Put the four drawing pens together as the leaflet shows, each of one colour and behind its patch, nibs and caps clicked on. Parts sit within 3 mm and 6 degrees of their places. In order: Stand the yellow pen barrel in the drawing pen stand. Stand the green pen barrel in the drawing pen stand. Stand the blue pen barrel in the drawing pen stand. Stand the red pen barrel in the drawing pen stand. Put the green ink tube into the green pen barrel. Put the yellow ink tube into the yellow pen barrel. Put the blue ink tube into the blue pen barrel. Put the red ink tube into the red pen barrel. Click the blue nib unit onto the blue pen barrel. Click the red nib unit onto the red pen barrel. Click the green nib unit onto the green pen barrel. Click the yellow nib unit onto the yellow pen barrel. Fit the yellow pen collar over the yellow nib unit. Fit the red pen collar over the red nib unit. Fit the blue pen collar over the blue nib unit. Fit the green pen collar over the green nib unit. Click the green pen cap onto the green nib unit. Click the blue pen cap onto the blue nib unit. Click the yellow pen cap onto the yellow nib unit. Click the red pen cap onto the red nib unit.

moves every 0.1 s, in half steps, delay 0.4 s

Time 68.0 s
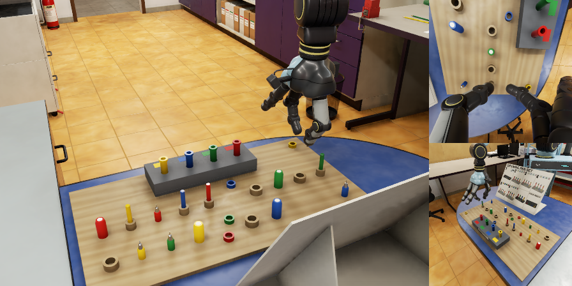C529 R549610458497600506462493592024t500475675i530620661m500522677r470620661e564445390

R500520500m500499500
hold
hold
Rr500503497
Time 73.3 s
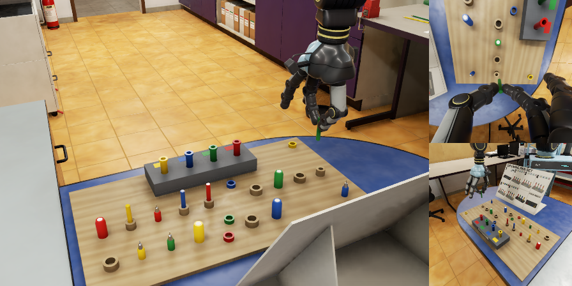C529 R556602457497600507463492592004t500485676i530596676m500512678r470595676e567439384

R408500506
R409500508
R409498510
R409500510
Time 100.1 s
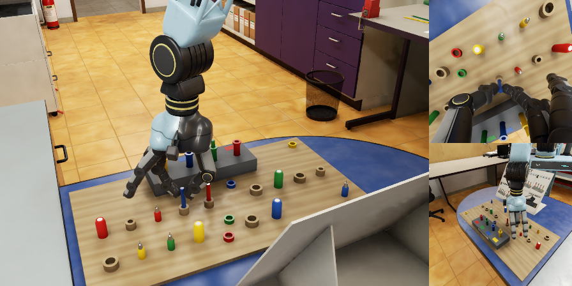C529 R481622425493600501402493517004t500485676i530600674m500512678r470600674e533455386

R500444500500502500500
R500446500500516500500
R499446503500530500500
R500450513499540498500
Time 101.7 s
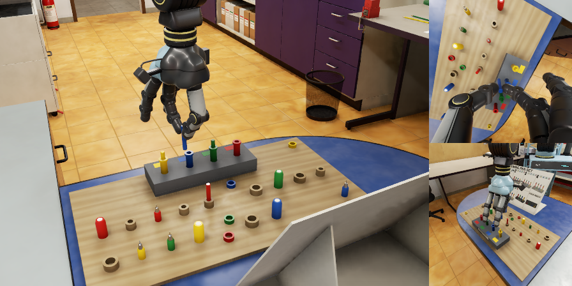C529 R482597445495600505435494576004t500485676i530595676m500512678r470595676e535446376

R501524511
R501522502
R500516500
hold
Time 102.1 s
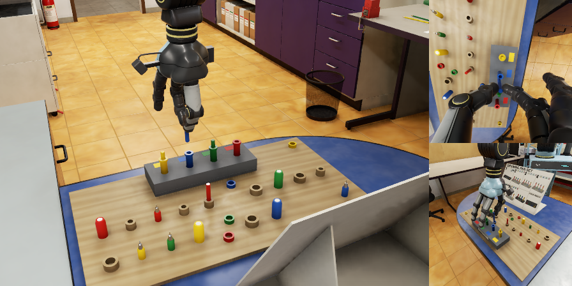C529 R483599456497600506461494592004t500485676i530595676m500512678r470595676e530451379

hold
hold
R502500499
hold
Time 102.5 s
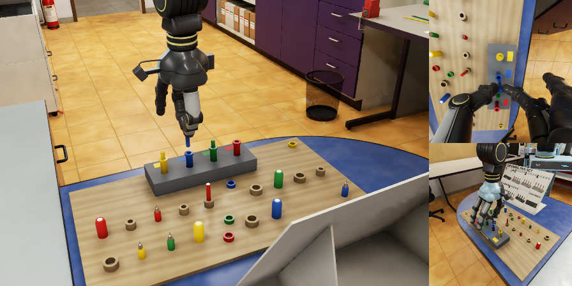C529 R483602457498600506462493592004t500485676i530595676m500512678r470595676e528454381

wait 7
R500504500502502499500
R500508500504502498500
R499512498504500498500
R499512498
R500512500
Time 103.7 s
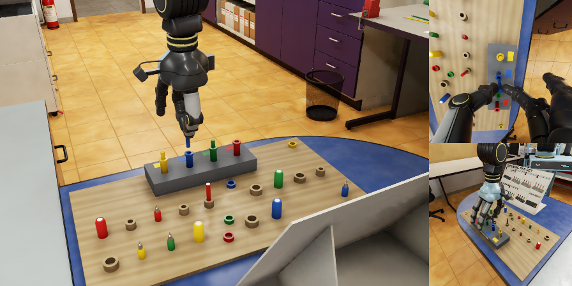C529 R483603456497600506462493592004t500485676i530595676m500512678r470595676e528454380

R501512502
R500512500
R500512500
R500512500
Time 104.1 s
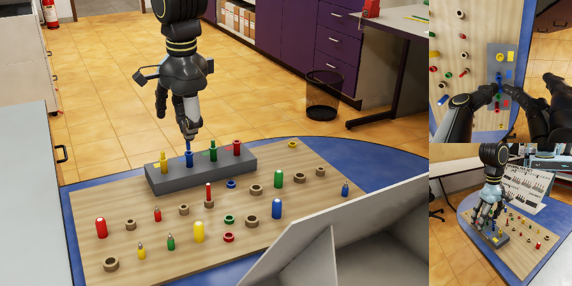C529 R483605456498600508462492592004t500485676i530595676m500512678r470595676e527455380

R500510500
R500510500
R500510500
R500512500
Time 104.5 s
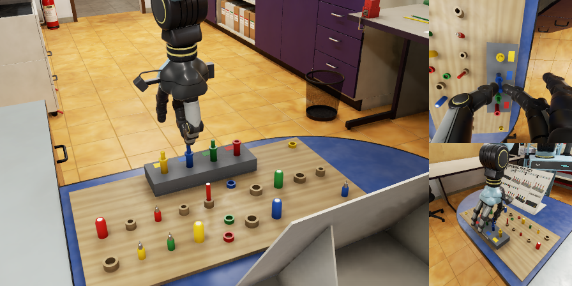C529 R483607456498600508462492592004t500485676i530595676m500512678r470595676e526456381

R500514500
R502514499
R502512499
R500512500
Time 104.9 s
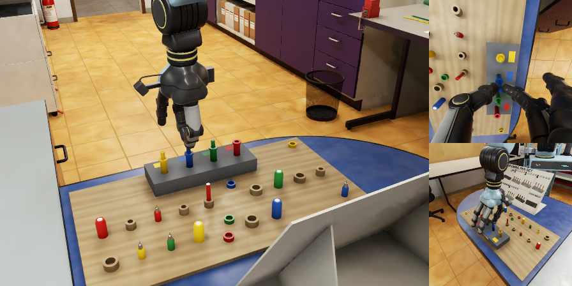C529 R483610456498600508462492592004t500485676i530595676m500512678r470595676e525457382

R500512500
R500512500
R500512500
R500510500
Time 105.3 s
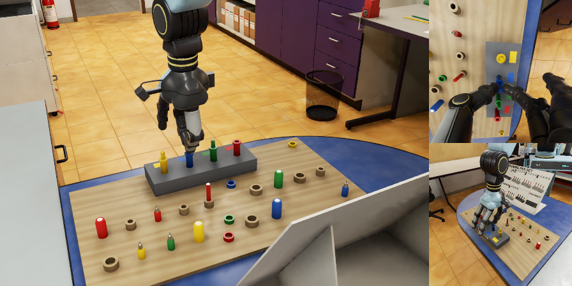C529 R483612456498600508462492592004t500485676i530595676m500512678r470595676e525459383

hold
R500504500
R499506498
hold
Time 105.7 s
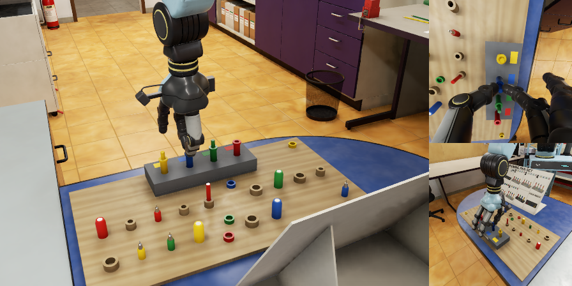C529 R483615456498600508462492592004t500485676i530595676m500512678r470595676e524460384

R502500499
hold
hold
hold
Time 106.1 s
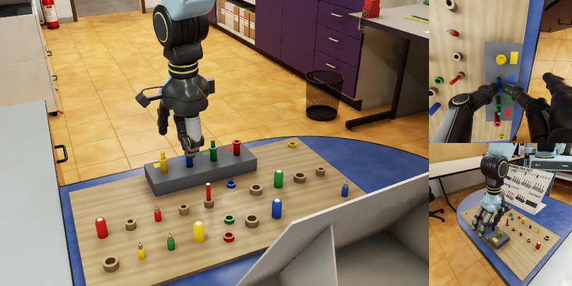C529 R483616457498600508462492592004t500485676i530595676m500512678r470595676e524461384

hold
hold
Rt500504499m500494498
Rt500501500m500499500
Rt500499500m500501500
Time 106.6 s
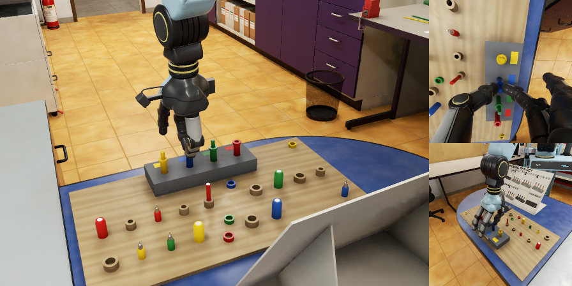C529 R483616456498600508462492592004t500485676i530595676m500512678r470595676e524461384

hold
Rt500499500m500501500
Rt500498500
Rt500494500i500502499m500505500r500502499
Rt500491499i500515492m500509499r500516492
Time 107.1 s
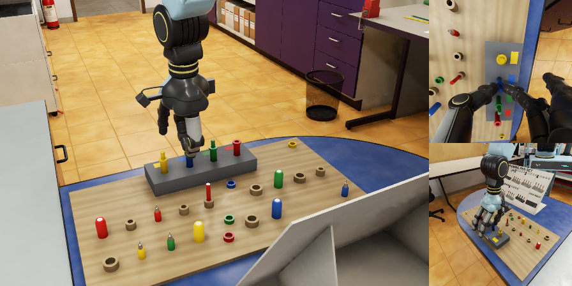C529 R483616456498600508462492592007t500484676i530595676m500514678r470595676e524461384

Rt500493500i500517491m500507500r500520488
Rt500497500i500516490r500520487
Ri500515489r500514489
Rt500501500i500513490m500499500r500510492
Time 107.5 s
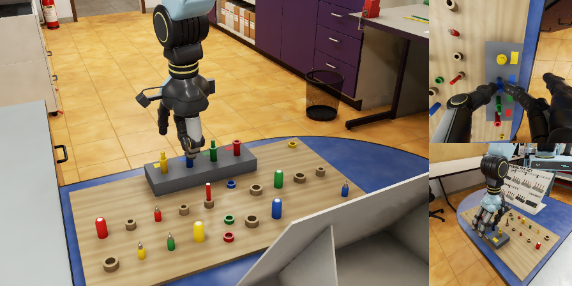C529 R483616456498600508462492592013t500480676i530596676m500517678r470596676e524461384

hold
Ri500505496r500505496
hold
hold
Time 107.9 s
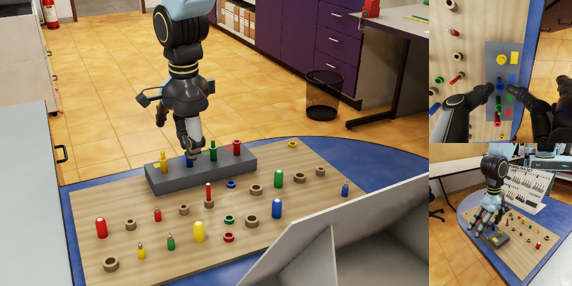C529 R483616456498600508462492592023t500476676i530617663m500522678r470620661e524461384

R500494500
R500488500m500501500
R500482500
R499476498
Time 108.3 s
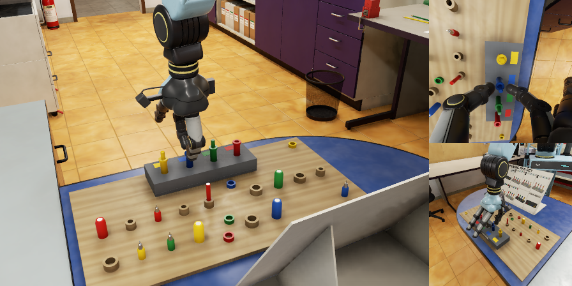C529 R483616456498600508462492592022t500476676i530624657m500521678r470624658e524461384

R500470496
R503466492500502500500
R508474480500516500500
R512484470500530500500
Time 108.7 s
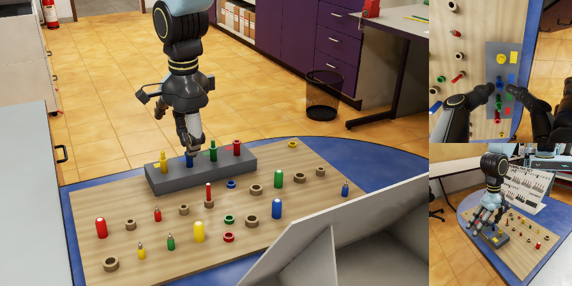C529 R483613456498600508462492592022t500476676i530624657m500522678r470624657e524460383

R515494462500538500500
R515498462500538500500
R516500464500538500500
R516500464498538501500t500499500
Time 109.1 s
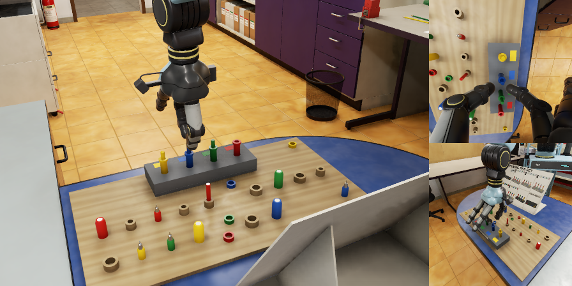C529 R484608454499600508469492595022t500476676i530624657m500522678r470624657e526455380

R517500461498538501500
R517500461500538500500
R515498462500538500500
R513498463500538500500
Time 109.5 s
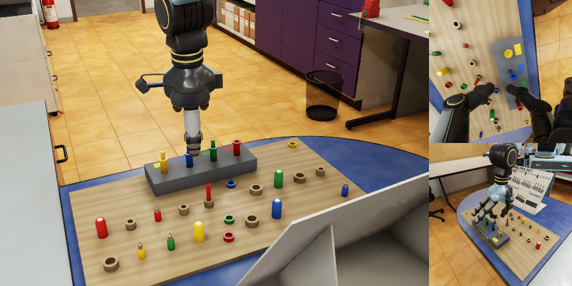C529 R487607447500600509492491599022t500476676i530624657m500522678r470624657e523452373

R516500464497538499500
R516502464497538499500
R511510468500538500500
R510522475500538500500
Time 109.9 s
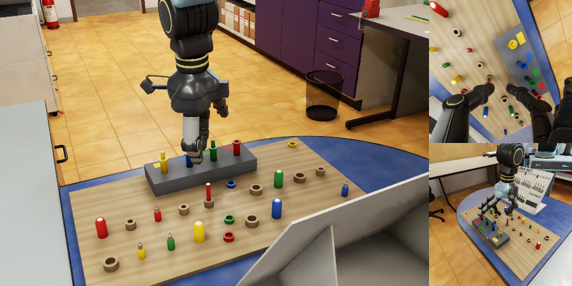C529 R490607439502600508520492598023t500476676i530624657m500522678r470624657e520449366

R507532486500538500500
R501536493500538500500
R499530498500538500500
R500524500498538501500
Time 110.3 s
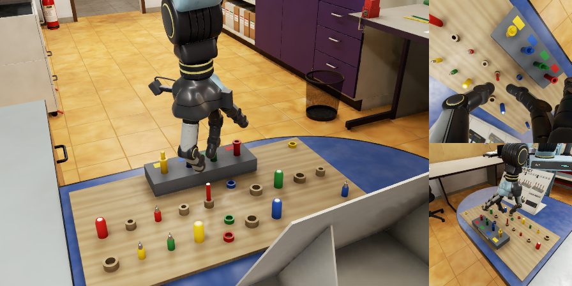C529 R493608431503600507549492587023t500476676i530624657m500522678r470624657e517448360

R501516502498538501500
R501512502500536500500
R498506501500524500500
hold
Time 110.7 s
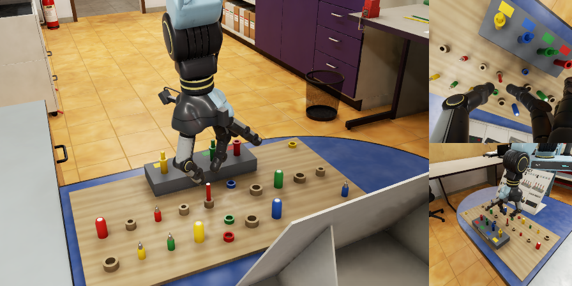C529 R494615430505600505571493571023t500476676i530624657m500522678r470624657e511453360

hold
hold
hold
hold
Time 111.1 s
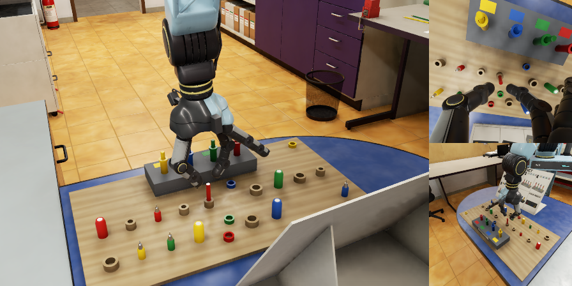C529 R494617430506600503584493554023t500476676i530624657m500522678r470624657e508456359

hold
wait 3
R500506500
R501512502t500501500m500499500
R502518504
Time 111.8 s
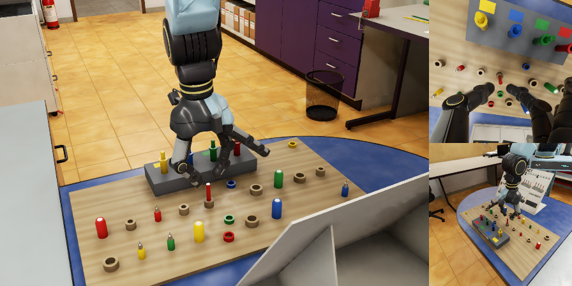C529 R494617430506600503584493554023t500476676i530624657m500522678r470624657e508456359

R502522504
R501524502t500502499i500499501m500497499r500499501
R499522503t500505499i500495504m500492498r500496503
R500518500t500501500i500501500m500499500r500500499
R500514500m500502501r500502498
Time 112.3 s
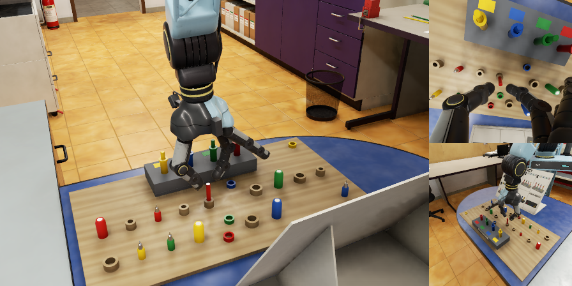C529 R494619431506600503584493554022t500476676i530624657m500521678r470624657e507458360

hold
R500502500
hold
Rt500502500m500497500
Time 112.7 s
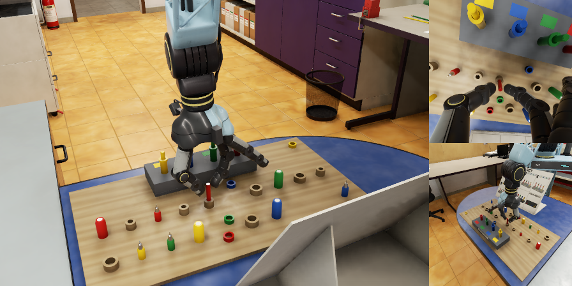C529 R494623431506600503584493554015t500479675i530622659m500517677r470622659e506460363

Rt500504500m500495500
Rm500495500
Rt500504500m500495500
Rt500504501m500495500
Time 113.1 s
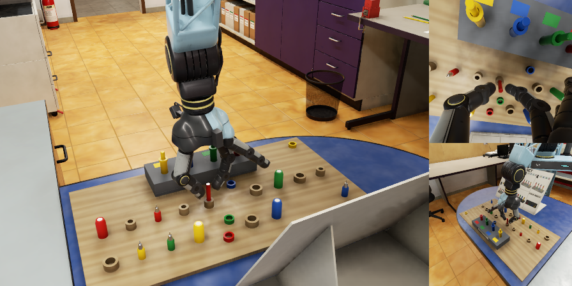C529 R494624431506600503584493554019t500478675i530624657m500520678r470625656e506461363

Rt500504501m500495500
Rt500499500m500499500
Rt500502498i500499501m500495497r500498502
Rt500505497i500494505m500490495r500493506
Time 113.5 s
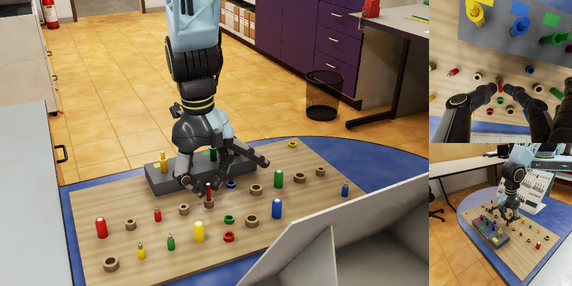C529 R494624431506600503584493554010t500482675i530624657m500515678r470625656e506461363

Rt500508497i500493506m500489495r500493506
Ri500492506r500492506
Ri500492506r500492506
Ri500492506r500492506
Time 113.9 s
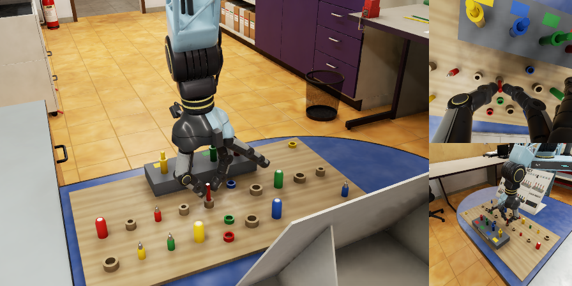C529 R494624431506600503584493554007t500483676i530624657m500513678r470625657e506461363

Ri500492505r500492505
Ri500492505r500492505
R500498500i500492505r500492505
R500494500i500492505r500492505
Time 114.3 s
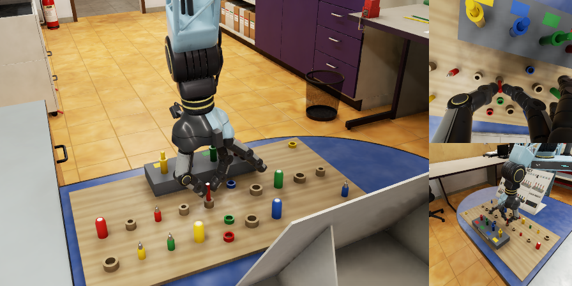C529 R494624431506600503584493554004t500484675i530615664m500512677r470615664e506461363

R502486499i500492504r500492505
R502478499i500493504r500494503
R501472497i500494503r500497501
R499466498
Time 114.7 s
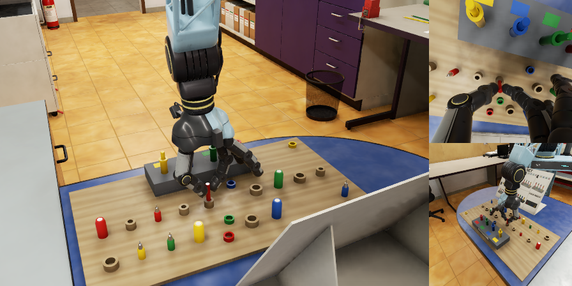C529 R494624431506600503584493554004t500484675i530606671m500512677r470606671e506461363

R500460500r500498501
R502454504
R501452502
R500452500
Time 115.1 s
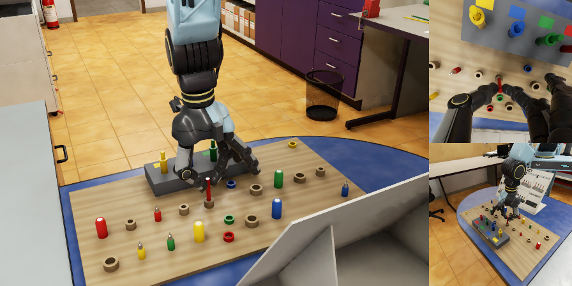C529 R494621431505600504584493554004t500484675i530598675m500512677r470598675e507458361

R500454500500498500500
R501452502500484500500
R502454504499470498500
R506460513499462498500
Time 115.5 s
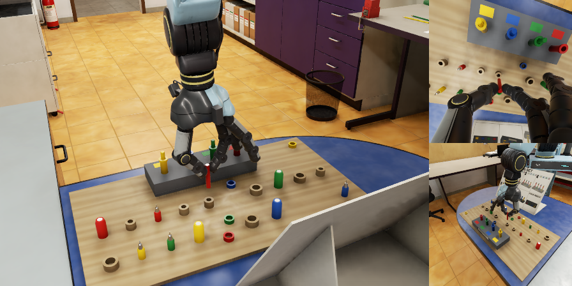C529 R494611431505600504584494554004t500484675i530595676m500512677r470596676e510453357

R511468523500462500500
R516480534500462500500
R519492540500462500500
R518500542500462500500
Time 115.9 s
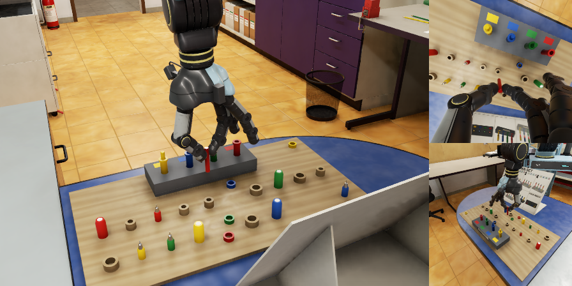C529 R495602431505600504578493563004t500484675i530595676m500512677r470595676e514447354

R520500546500462500500
R523498544500462500500
R523500542500462500500
R521500543500462500500
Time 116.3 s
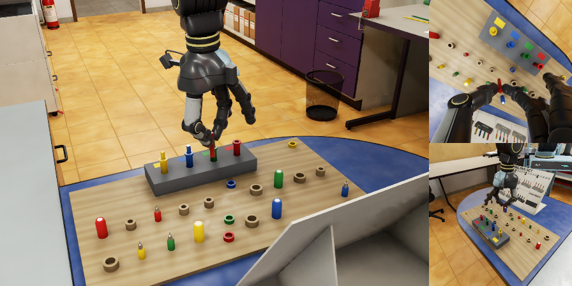C529 R497597437504600505558493581004t500484675i530595676m500512677r470595676e520445358

R518498542501462502500
R520498542501462502500
R521500543500462500500
R520500542500462500500
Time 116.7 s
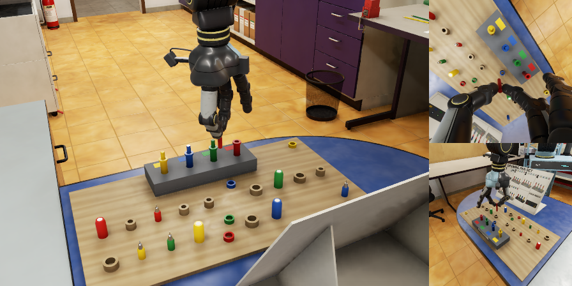C529 R501597446503600506533493594004t500484675i530595676m500512677r470595676e526445366

R517502541500462500500
R520498542501462502500
R520500542500462500500
R518506538500462500500
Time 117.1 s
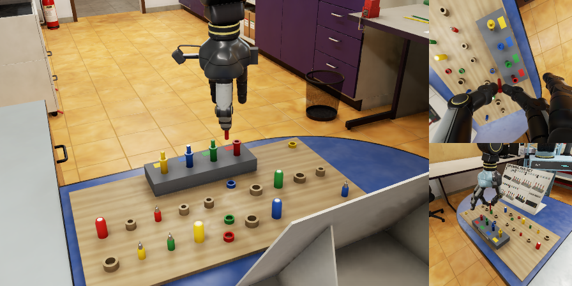C529 R505597455501600507506493600004t500484675i530595676m500512677r470595676e532446374

R514512529501464502500
R508520516501476502500
R503524507
R497520499
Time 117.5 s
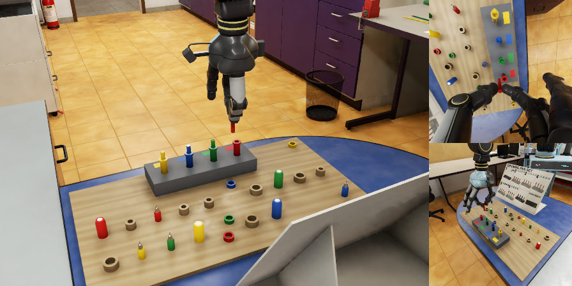C529 R509597463499600507479493598004t500484675i530595676m500512677r470595676e539448381

R500512500
hold
hold
hold
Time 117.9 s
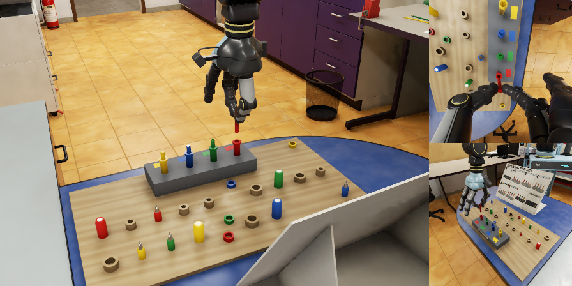C529 R511600467497600506462493592004t500484675i530595676m500512677r470595676e542450387

hold
hold
hold
hold
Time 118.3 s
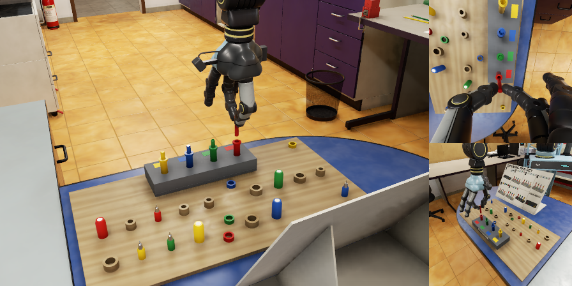C529 R511603467497600506463493592004t500484675i530595676m500512677r470595676e542451387

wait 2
R500502500499500498500
R498506501501500497500
R496510502500500496500
R497512499
R500514500
R503512501
R502512499
R500512500
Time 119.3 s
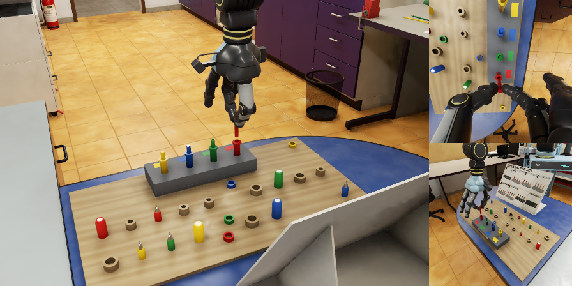C529 R511604468499600507463494593004t500484675i530595676m500512677r470595676e540452387

R500512500
R500512500
R499512498
R499512498t500507497m500491497r500499500
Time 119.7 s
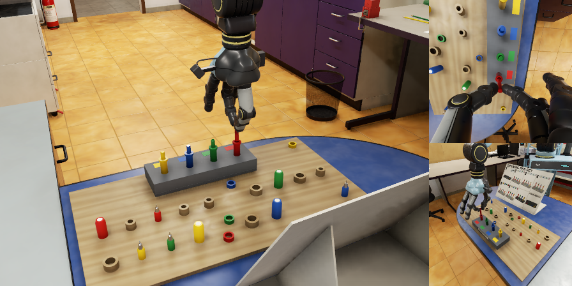C529 R511606468499600506463494593004t500484675i530595676m500512677r470595676e539454388

R500512500
R500512500
R500512500
R500512500
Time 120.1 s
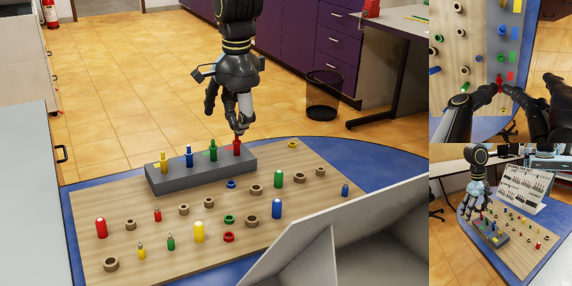C529 R511609468499600506463494593004t500484675i530595676m500512677r470595676e539455389

R500512500
R500512500
R499512498
R499514498
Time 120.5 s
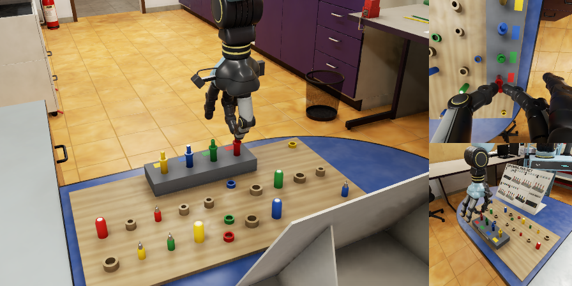C529 R511611468500600506463494593004t500484675i530595676m500512678r470594677e538457391

R500512500
R500510500
hold
R500500500
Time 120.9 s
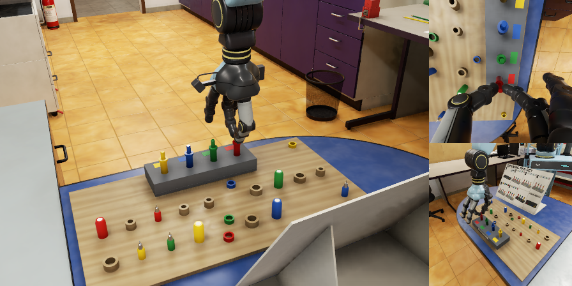C529 R511614468499600506463494593004t500484675i530595676m500512678r470594677e538458392

R500500500
hold
hold
hold
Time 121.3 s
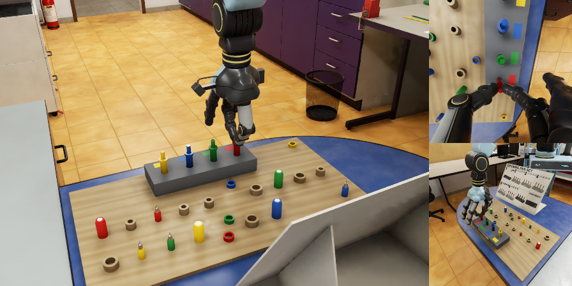C529 R511616468499600506463494593004t500485675i530595676m500512678r470594677e537459392

hold
Rt500505498m500492497
Rt500502499m500497499
Rt500499500m500501500
hold
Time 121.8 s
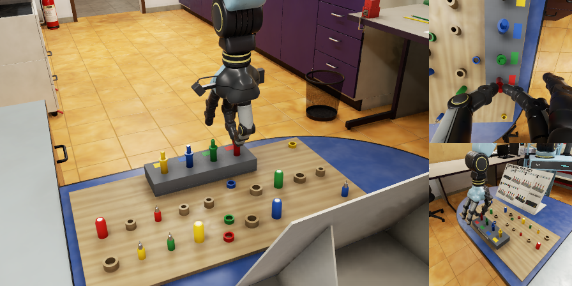C529 R511616468499600506463494593004t500485675i530595676m500512678r470594677e537459392

Rt500499500m500501500
Rt500499500
Rt500497500m500502500
Rt500492500i500508496m500508500r500509496
Ri500517491m500508500r500519490
Ri500520488r500522486
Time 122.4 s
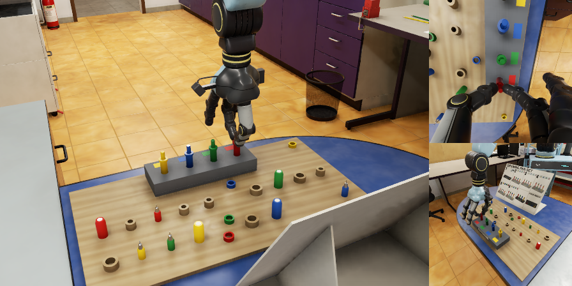C529 R511616468499600506463494593008t500483675i530595676m500514678r470594677e537459392

Rt500499501i500516489m500502500r500518487
Ri500512490r500512491
Ri500509492r500508494
Ri500506495
